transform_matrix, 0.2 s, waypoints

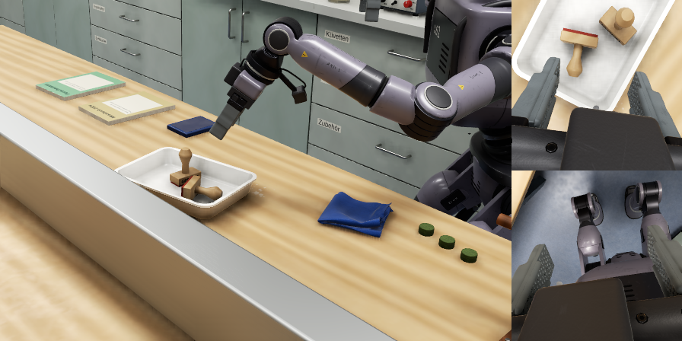R 335 65 322, 0 0 -100, 0 -100 0, 94. L 634 377 156, 49 -10 -86, -22 -98 -1, 69. Camera 561 1562 610, 1 -91 -42, -100 -3 4
right matrix: 1.000 0.000 0.000 0.335 0.000 -1.000 0.000 0.065 0.000 0.000 -1.000 0.322; gripper: 0.094
left matrix: 0.843 -0.217 0.492 0.634 -0.191 -0.976 -0.104 0.377 0.503 -0.006 -0.864 0.156; gripper: 0.069

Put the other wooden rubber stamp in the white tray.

done
